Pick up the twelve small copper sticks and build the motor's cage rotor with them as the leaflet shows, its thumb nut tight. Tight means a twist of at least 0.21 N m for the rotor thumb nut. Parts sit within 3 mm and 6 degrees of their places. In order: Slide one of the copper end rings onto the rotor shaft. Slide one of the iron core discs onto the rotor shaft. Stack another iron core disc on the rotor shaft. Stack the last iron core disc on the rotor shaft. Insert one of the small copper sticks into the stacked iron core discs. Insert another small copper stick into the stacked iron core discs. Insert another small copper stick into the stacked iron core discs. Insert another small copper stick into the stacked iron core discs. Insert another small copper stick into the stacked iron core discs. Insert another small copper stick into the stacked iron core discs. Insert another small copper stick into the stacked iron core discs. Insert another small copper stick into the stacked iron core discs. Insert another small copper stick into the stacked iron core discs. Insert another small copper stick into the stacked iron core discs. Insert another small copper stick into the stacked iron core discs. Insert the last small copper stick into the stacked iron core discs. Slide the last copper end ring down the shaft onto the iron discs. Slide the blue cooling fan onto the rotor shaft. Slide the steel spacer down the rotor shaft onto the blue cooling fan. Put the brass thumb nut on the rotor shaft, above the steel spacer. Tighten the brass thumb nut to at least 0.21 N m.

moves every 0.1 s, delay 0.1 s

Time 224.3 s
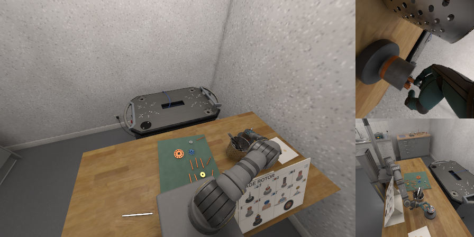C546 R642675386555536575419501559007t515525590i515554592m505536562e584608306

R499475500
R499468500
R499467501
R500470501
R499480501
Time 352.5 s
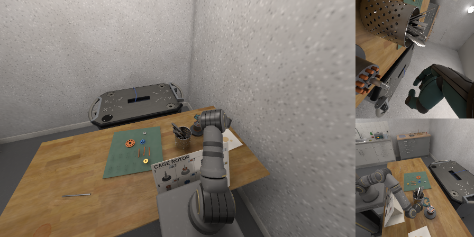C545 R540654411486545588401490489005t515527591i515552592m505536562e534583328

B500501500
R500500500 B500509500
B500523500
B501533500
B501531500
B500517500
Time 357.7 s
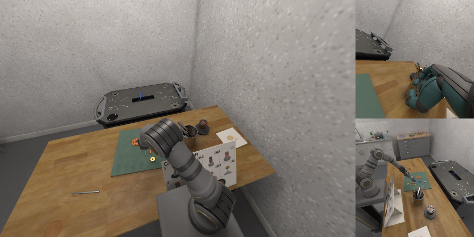C545 R473667370506590544579469553005t515527591i515552592m505536562e485574299

R445543464501520514500
R444542465501519514500
R445540467500517514500
R449536469499516514500
R456530474499513512500
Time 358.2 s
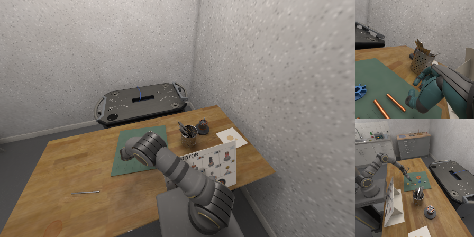C545 R453683356501590544594484530005t515527591i515552592m505536562e474591299

R465524479499510510500
R477516487499506507500
hold
hold
hold
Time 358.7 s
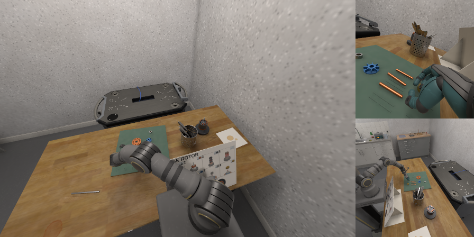C545 R441690350497590544598495519005t515527591i515552592m505536562e471599299

hold
R501499500
R501500502
R500505509
R499512516
R498520520
R498525518
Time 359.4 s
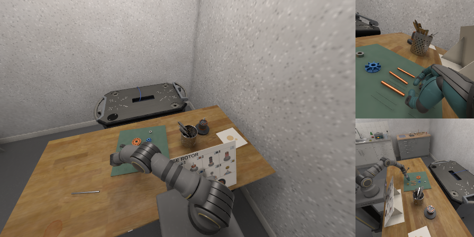C545 R441693352496590543598495519005t515527591i515552592m505536562e471603300

R499526512
R500523507
R501515503
hold
hold
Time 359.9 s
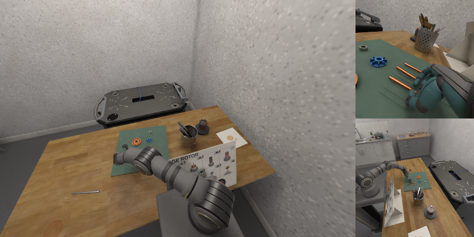C545 R440701356496590543598495519005t515527591i515552592m505536562e471612301

hold
R500500500500499500500
hold
Rt500503500i500497500
Rt500505500i500495500
hold
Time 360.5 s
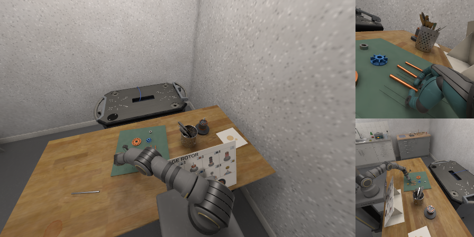C545 R440701356496590543598495520003t515528591i515551592m506536562e471612301

Rt500504500i501495500
Ri501495500
Rt500499499i500499499
R500501501t500502498i500497498m500500499
R500504501t501504496i501496496m500500497
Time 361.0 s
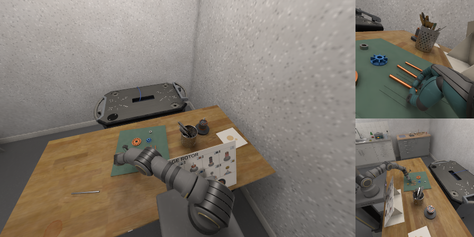C545 R440701356496590543598495520000t515531591i516547592m506536562e471612301

R501506500
R501505500t501506497i501495497m500500497
R501502500i500495499m500500497
R501500500t499505499
R501498500m500500497
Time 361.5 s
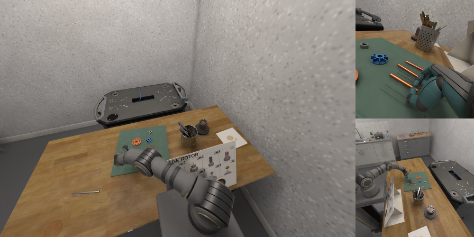C545 R440702356496590543598495520000t516531590i516547591m506536558e471613301

R501496500
R501493500
R501487501501500500500t500505497i501495497m500500498
R501482501
R501478501
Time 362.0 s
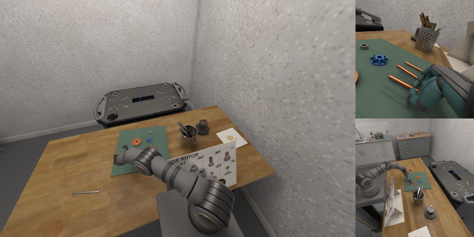C545 R440700356496590544598495520000t514531591i515546592m506537555e471610301

R501478500t501505497m500501499e500481496
R501483500
R500489500
hold
hold
